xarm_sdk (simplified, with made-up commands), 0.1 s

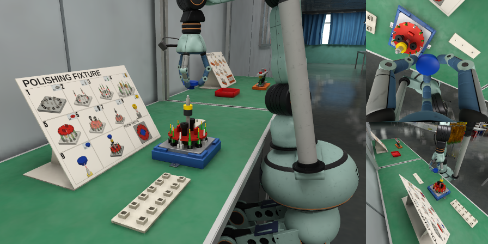R 259 215 223, 0 -1 -100, -1 -100 1, 44, tips 0 -30 146, 27 16 146, -24 14 146. Base. Camera -66 1028 347, 38 -88 -29, -92 -40 0
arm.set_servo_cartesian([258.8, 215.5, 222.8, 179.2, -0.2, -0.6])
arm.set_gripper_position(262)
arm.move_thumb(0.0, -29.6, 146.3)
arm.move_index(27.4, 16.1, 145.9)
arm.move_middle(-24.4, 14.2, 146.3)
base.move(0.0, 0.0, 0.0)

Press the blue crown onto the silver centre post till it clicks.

arm.set_servo_cartesian([246.2, 263.0, 234.8, 179.6, 0.1, -1.1])
arm.set_gripper_position(173)
arm.move_thumb(0.0, -17.4, 142.1)
arm.move_index(11.7, 7.4, 140.0)
arm.move_middle(-8.8, 4.9, 139.5)
base.move(-0.1, 0.2, 0.0)
